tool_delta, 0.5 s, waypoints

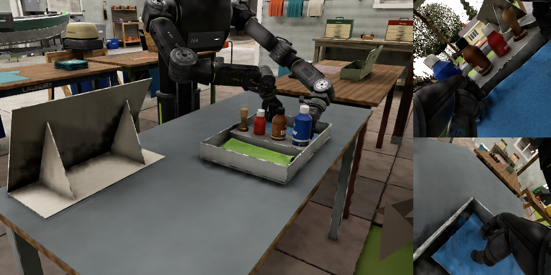R 244 403 1186, -6 99 -8, 61 10 79, 30, tips 12 18 104, 18 60 105, 3 60 105, -11 61 102, -24 62 92. L 345 425 1056, -14 98 -16, 63 21 75, 0, tips 16 -41 101, 18 -53 107, 3 -47 105, -11 -42 102, -23 -44 92. Base. Camera 1260, 0 37 93, 100 0 0

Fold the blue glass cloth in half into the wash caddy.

R499502509494501526501t500500500i500500500m500500500r500500500l500500500 L500500500t503470478i497528487m501511494r500499499 B500500500
